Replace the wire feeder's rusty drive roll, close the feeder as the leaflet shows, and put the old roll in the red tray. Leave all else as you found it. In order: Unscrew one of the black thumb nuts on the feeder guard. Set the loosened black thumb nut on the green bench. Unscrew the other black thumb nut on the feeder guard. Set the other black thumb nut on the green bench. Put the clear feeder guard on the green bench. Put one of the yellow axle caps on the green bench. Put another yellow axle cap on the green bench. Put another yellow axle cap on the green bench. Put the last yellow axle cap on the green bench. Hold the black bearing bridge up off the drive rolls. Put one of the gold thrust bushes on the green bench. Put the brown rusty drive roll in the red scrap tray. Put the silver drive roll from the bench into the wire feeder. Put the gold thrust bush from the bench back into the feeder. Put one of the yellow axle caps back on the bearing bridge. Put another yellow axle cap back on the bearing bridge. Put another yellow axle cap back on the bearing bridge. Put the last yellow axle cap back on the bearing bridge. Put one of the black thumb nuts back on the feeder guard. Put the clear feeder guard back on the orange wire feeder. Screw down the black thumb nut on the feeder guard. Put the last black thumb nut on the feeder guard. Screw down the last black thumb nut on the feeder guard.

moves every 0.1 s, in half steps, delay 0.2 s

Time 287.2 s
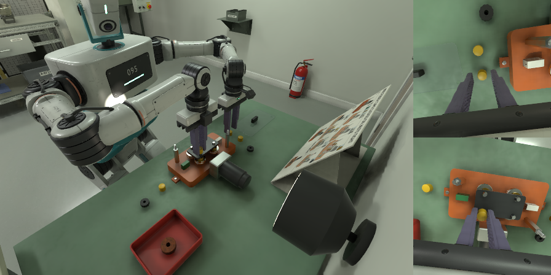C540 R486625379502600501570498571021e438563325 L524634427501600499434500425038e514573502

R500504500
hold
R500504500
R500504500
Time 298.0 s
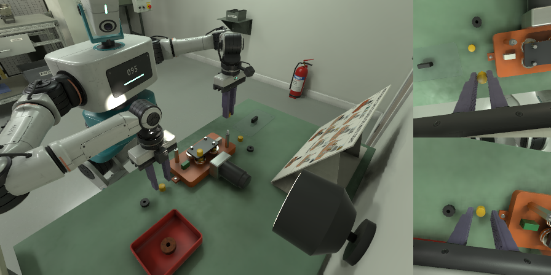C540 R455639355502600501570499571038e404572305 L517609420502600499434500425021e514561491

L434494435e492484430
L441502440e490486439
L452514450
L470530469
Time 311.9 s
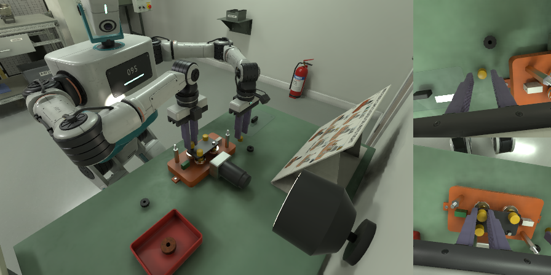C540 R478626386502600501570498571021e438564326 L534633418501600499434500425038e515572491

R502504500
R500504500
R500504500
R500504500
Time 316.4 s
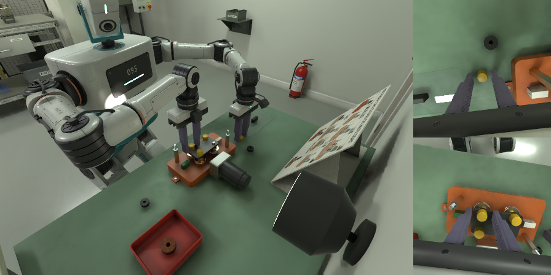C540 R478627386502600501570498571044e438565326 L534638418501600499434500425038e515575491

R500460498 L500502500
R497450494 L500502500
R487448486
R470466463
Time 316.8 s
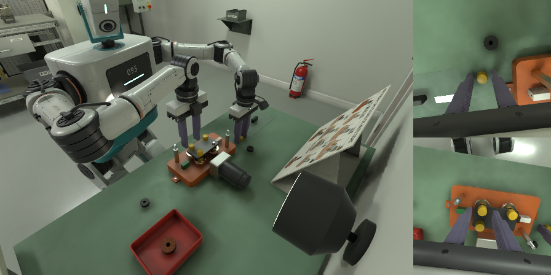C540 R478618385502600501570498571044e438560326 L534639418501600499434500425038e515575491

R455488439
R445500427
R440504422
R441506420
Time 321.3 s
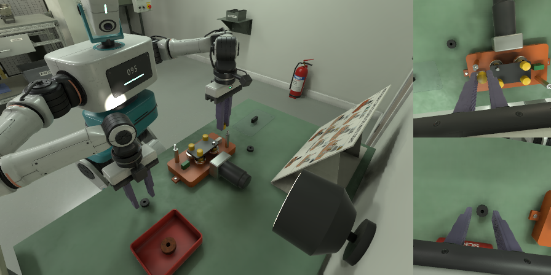C540 R444639340501600501570499571044e383574303 L510608396502600499434501425021e512559469

L484542489
L495540497
L498530500
L500518500
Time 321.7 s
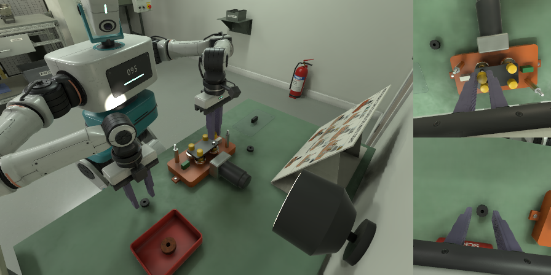C540 R444639340501600501570498571044e383574303 L505615392501600499434500425021e511563465

L502508500
hold
hold
L500500500
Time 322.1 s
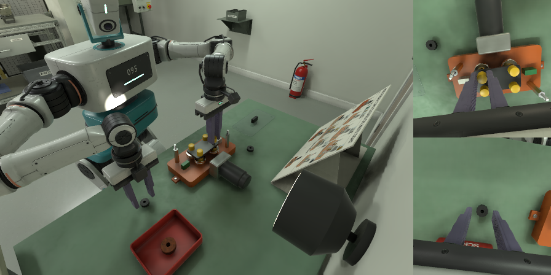C540 R444639340501600501570498571044e383574303 L505618392501600499434500425021e512564466

hold
L500500502
L500502502
hold
L500502500
L500502500
L500504500
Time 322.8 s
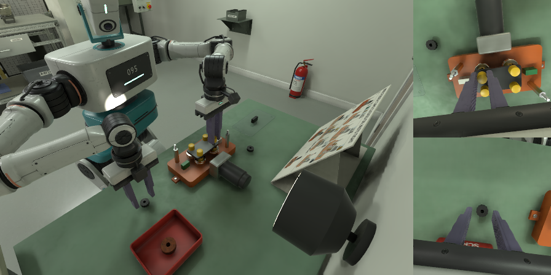C540 R444639340501600501570498571044e383574303 L505618392501600499434500425021e512564466

hold
L500504500
L500504500
L500504500
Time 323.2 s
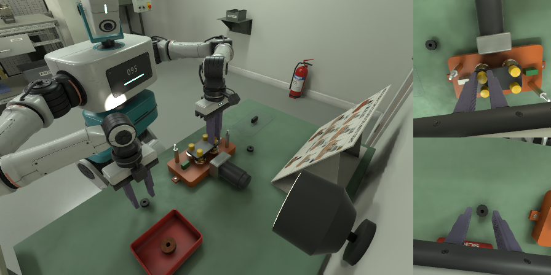C540 R444639340501600501570498571044e383574303 L505619392501600499434500425021e512565466

hold
L500504500
L500506500
hold
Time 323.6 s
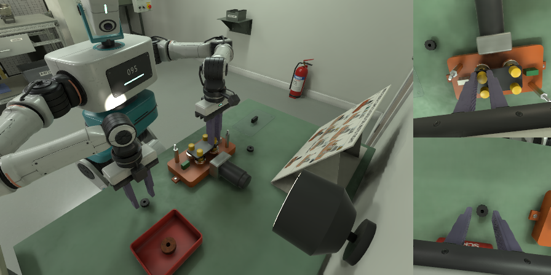C540 R444639340501600501570498571044e383574303 L505620392501600499434500425021e512565466

L500504500
L500504500
L500504500
L500504500
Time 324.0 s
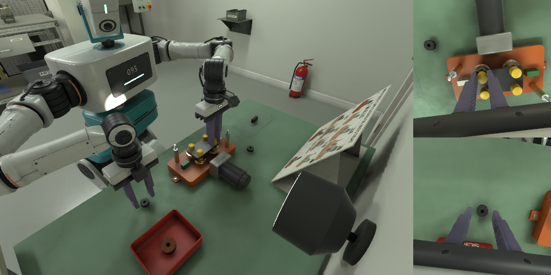C540 R444639340501600501570498571044e383574303 L505621392502600499434500425021e512566466

L500506500
hold
L500504500
L500504500
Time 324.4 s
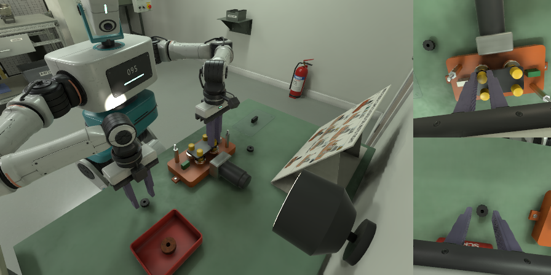C540 R444639340501600501570498571044e383574303 L505622392501600499434500425021e512566466

L500506500
L500508500
hold
hold
L500500500
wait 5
L500502500
L500504500
L500506500
L500508500
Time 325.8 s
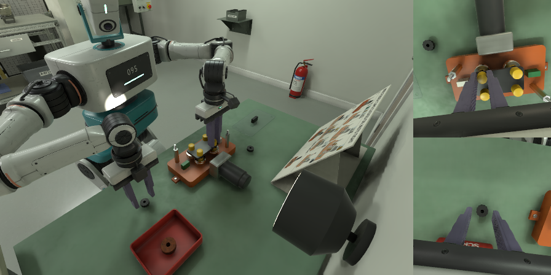C540 R444639340502600501570498571044e383574303 L505622392502600499434500425021e512566466

L500510500
hold
L502514500
L502516500
L502516500
L502518500
hold
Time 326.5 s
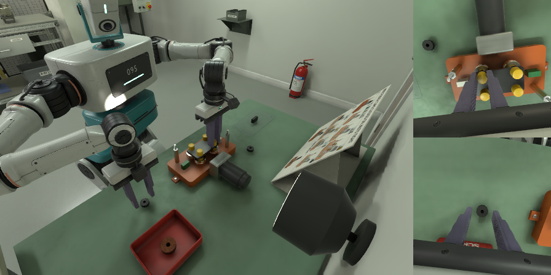C540 R444639340502600501570498571044e383574303 L505622392502600499434500425021e512566466

hold
L502514500
L502508500
L502504500
L502500500
L502498500
L500496500
hold
L500494500
hold
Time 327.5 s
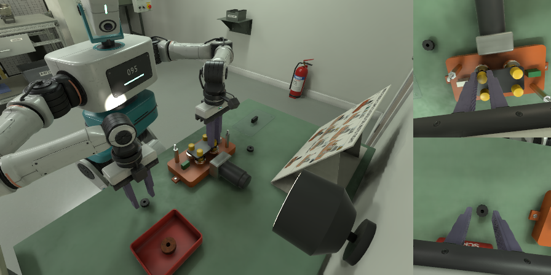C540 R444639340501600501570498571044e383574303 L505622392501600499434500425021e512566466

hold
hold
hold
hold
L500500500
hold
hold
hold
L500500500500500500515
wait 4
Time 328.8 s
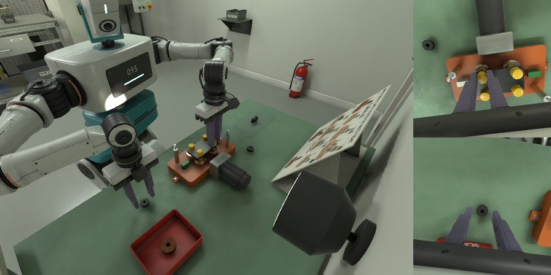C540 R444639340501600501570498571044e383574303 L505622392501600499434500425035e512566466

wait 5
L500496500
L500488500
L500478500
L500468500
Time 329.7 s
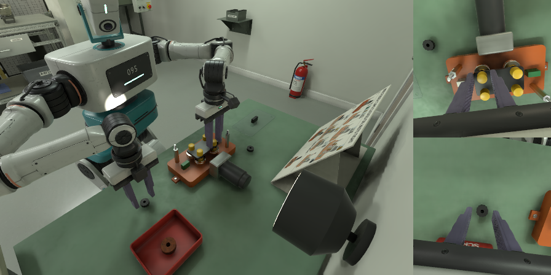C540 R444639340501600501570498571044e383574303 L505621392501600499434500425036e512566466

L502456502
L505446505
L509448513500496500500
L518468519500484500500
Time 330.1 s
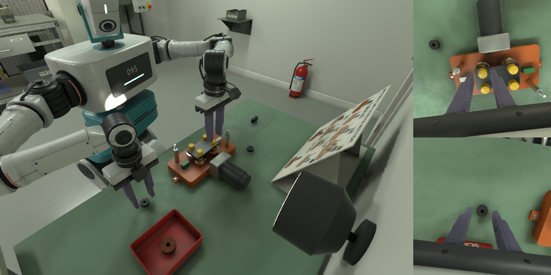C540 R444639340501600501570498571044e383574303 L506611393501600499434500425036e511561466

L524488528500474500500
L530502539500468500500
L538504546500466500500
L539506545500466500500
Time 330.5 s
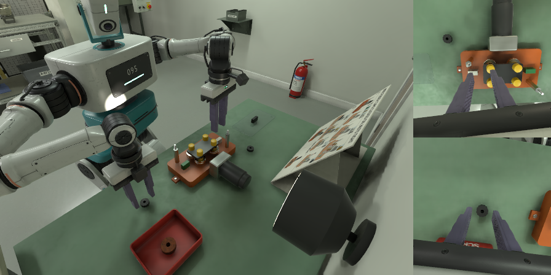C540 R444639340501600501570498571044e383574303 L511607400502600498448500414036e513559472

L539506543502466500500
L537504542502466502500
L537502542500466500500
L537502544500466500500
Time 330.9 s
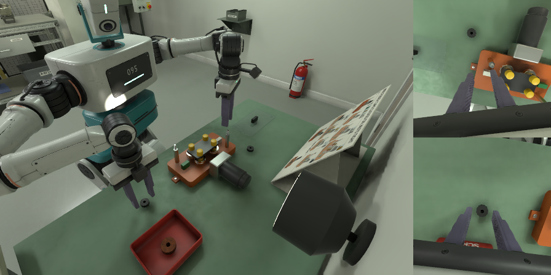C540 R444639340501600501570498571044e383574303 L519608410502600499473500404036e514560482

L539502545500466500500
L540504547500466500500
L540506547500466500500
L539504545502466500500
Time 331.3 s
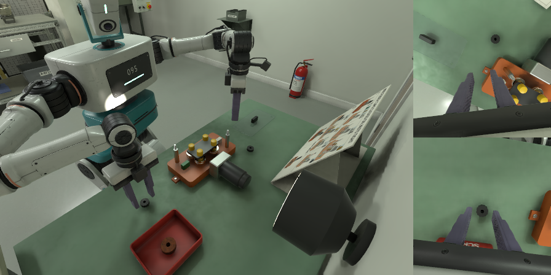C540 R444639340501600501570498571044e383574303 L527609421502600499499499400036e514561492

L537504544502466500500
L538504546500466500500
L538506546500466500500
L537506544500466500500
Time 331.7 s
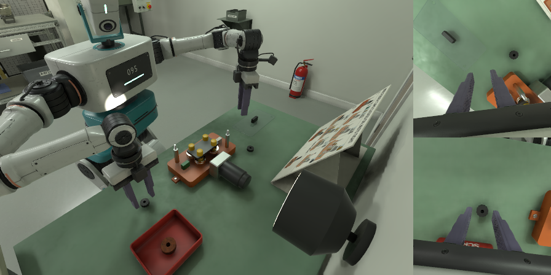C540 R444639340501600501570498571044e383574303 L535610431502600500526499403036e514562500

L537506542502466500500
L539504543502466500500
L539504543500466500500
L534506540500466500500
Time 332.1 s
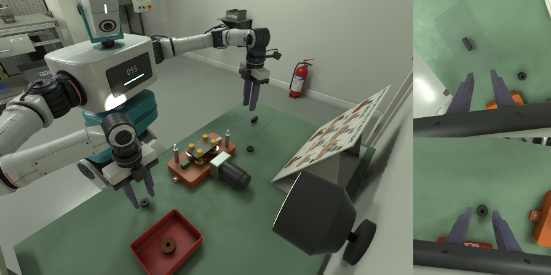C540 R444639340501600501570498571044e383574303 L543611441501600501550500414036e513563506

L529508535500468500500
L526510529500468498500
L523522526500474498500
L521546526500486500500
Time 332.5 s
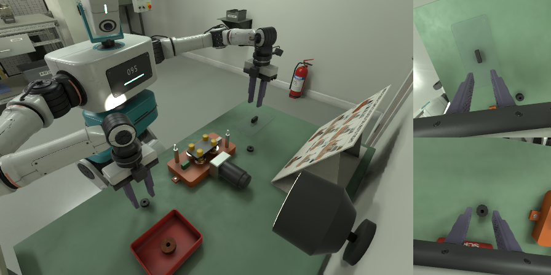C540 R444639340501600501570498571044e383574303 L549613449501600501571499429036e512564510

L519562523
L511562512
L502552502
L500540498
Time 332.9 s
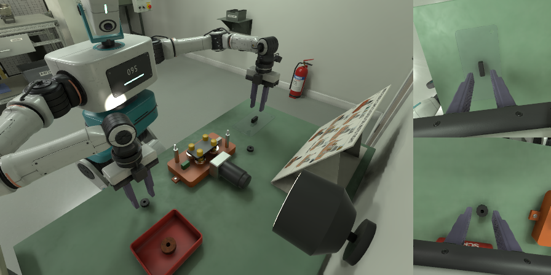C540 R444639340501600501570498571044e383574303 L553625454501600501575500434036e511569513

L498528500
L498516500
L500508500
hold
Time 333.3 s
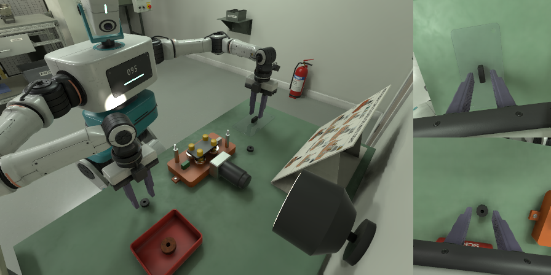C540 R444639340501600501570498571044e383574303 L553632453501600501575499434036e511572513

hold
R500504500 L500504500
R498508500 L498508500e502498500
R498514500 L498516498e500500500
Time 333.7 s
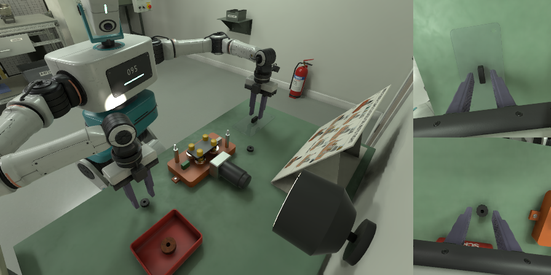C540 R444639340501600501570498571044e383574303 L553632453501600501575499434036e511572513

R498518500 L498520498e500502500
R498520502 L496522501
R500516502 L498518500
R500510502 L500512500
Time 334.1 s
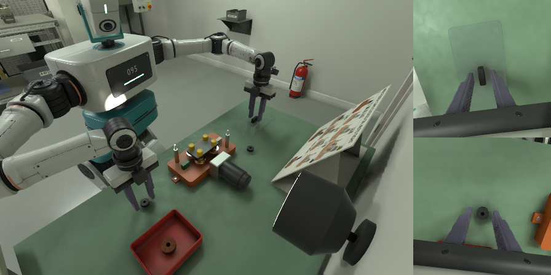C540 R444643340501600501570498571044e383575303 L552636453501600501575500434036e511573514

hold
R500502500 L500502500
hold
hold
hold
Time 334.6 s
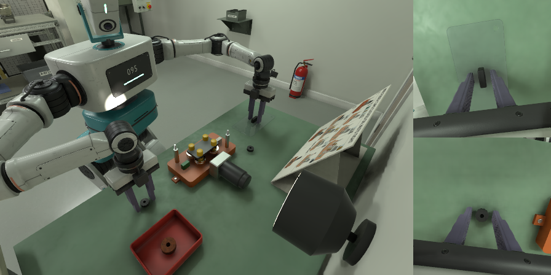C540 R444644340501600501570498571044e383575303 L552638453501600501575499434036e511573514

R500500500500500500493 L500500500500500500493
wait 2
L500500500500500500493
R500500500500500500493
L500500500500500500493
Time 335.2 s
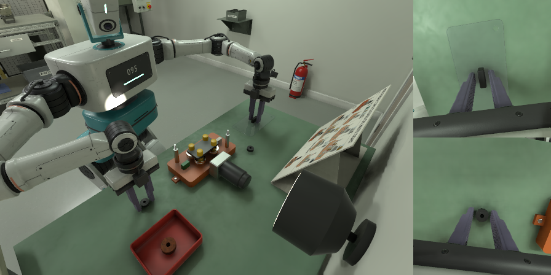C540 R444644340501600501570498571037e383575303 L552638453501600501575499434022e511573514

R500500500500500500493
L500500500500500500495
R500500500500500500493
L500500500500500500495
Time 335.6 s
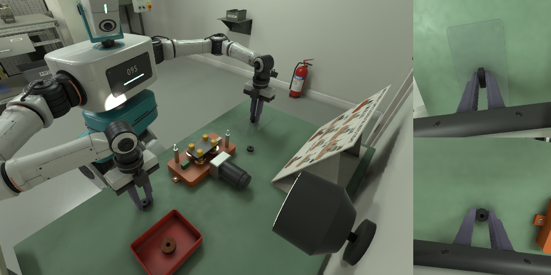C540 R444644340501600501570498571027e383575303 L552638453501600501575499434014e511573514

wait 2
L500492500
L500482500
L500470500
L500458500
L500448500
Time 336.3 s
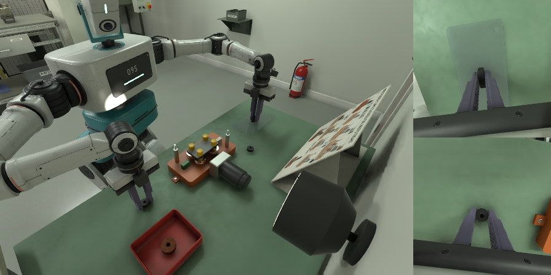C540 R444644340501600501570498571026e383575303 L552636453501600501575499434013e511572514

L496440499
L495428495
L490420492
L475420476
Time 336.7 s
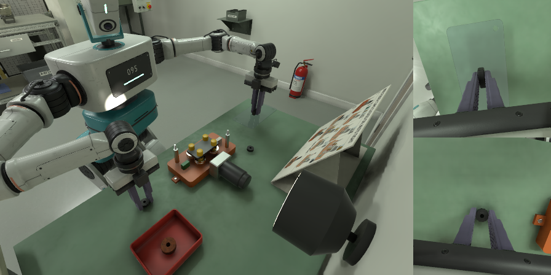C540 R444644340501600501570499571026e383575303 L552623453501600501575499434013e511567513

L457428459
L443450446
L436472435
L433488430
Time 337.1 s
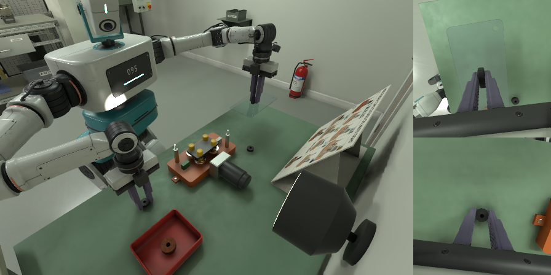C540 R444644340501600501570498571026e383575303 L545607446502600501575499434013e512561508

L433492428
L433492428e504482450
L433492430e500470449
L431494430e497466445
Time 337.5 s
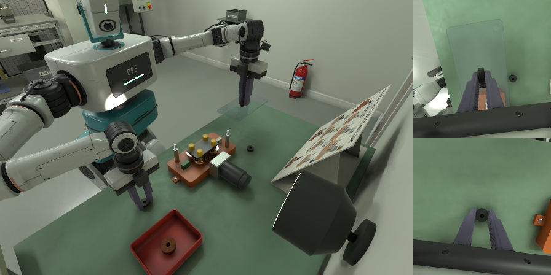C540 R444644340501600501570499571026e383576303 L530604431502600501575499434013e513558498

L433492428
L433492428
L433494428
L435494427
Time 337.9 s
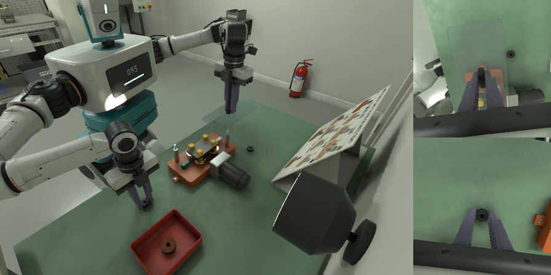C540 R444644340501600501570499571026e383576303 L515602415502600501575500434013e513553484

L437496431
L443496438
L449498447500500500500
L459510459
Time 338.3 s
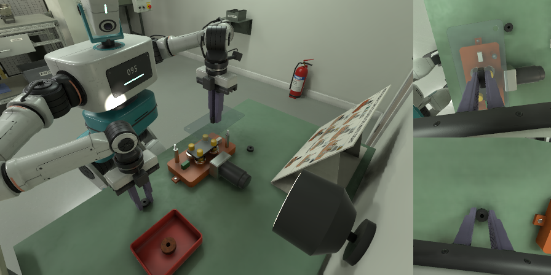C540 R444644340501600501570499571026e383576303 L500602399501600501575500434013e510550468

L470522471
L485528485
L495526497
L500518502
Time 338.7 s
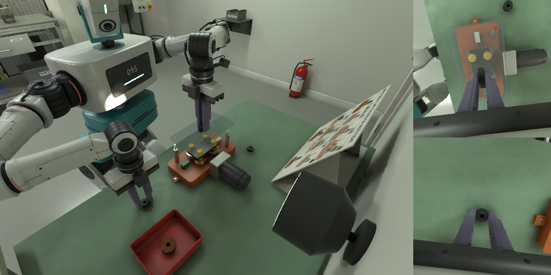C540 R444644340501600501570498571026e383576303 L492605391502600502575500434013e507551461

L500508502
hold
hold
hold
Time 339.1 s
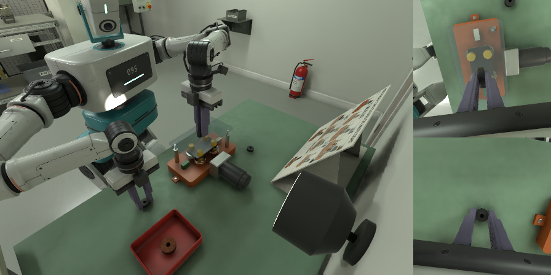C540 R444644340501600501570498571026e383576303 L492608391501600501575500434013e508553461

L500500502
L503502504
L503504504
L500504502
L498504502
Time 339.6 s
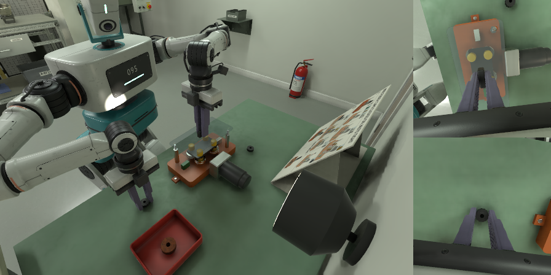C540 R444644340501600501570498571026e383576303 L492609392501600501575500434013e508553462

L500504502
hold
L500502500
L500504500
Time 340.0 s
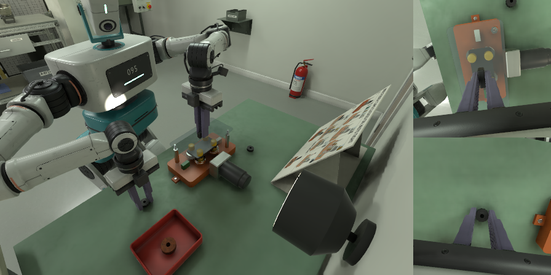C540 R444644340501600501570498571026e383576303 L492610392501600501575500434013e508553462

L500504500
L500504500
L500504500
L498504500
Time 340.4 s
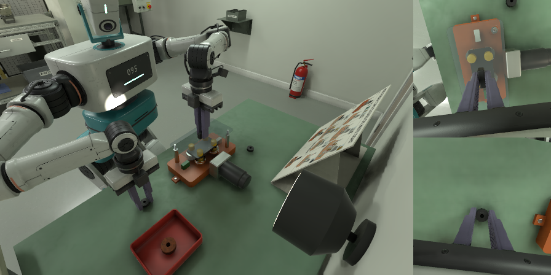C540 R444644340501600501570498571026e383576303 L492611392502600501575500434013e509554462

L498504500
L500506500
L500508500
L500508500
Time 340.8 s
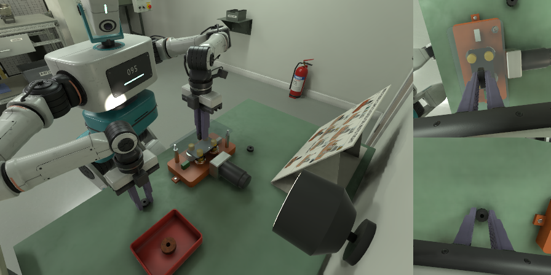C540 R444644340501600501570498571026e383576303 L492612392502600501575500434013e509554462

L500508500
L500508500
L500508500
L500506500
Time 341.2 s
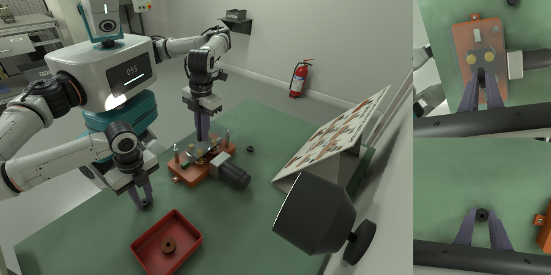C540 R444644340501600501570498571026e383576303 L492614392501600501575500434013e509555462

L500504500
hold
L500500500
L500500500
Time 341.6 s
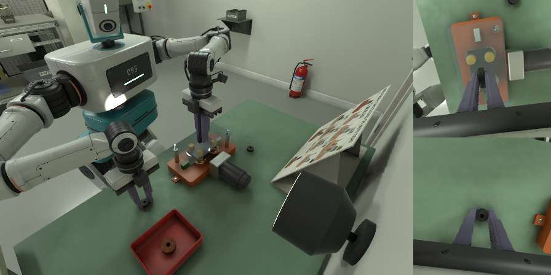C540 R444644340501600501570498571026e383576303 L492615392501600501575500434013e509556462

L500502500
hold
L500504500
hold
L500506500
hold
L500500500
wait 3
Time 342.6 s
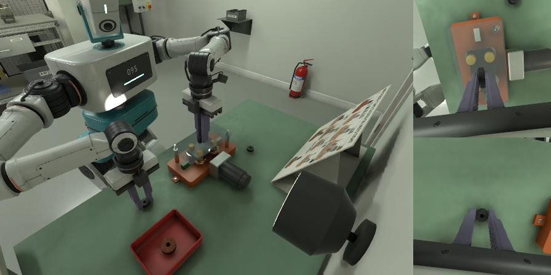C540 R444644340501600501570498571026e383576303 L492615392501600501575500434013e509556463

hold
hold
L500500500500500500531
hold
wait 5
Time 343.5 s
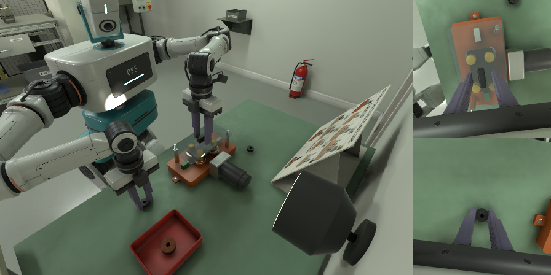C540 R444644340501600501570498571026e383576303 L492615392501600501575500434044e509556463

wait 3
L500498500
L500490500
L500480500
L500472500
L504464501
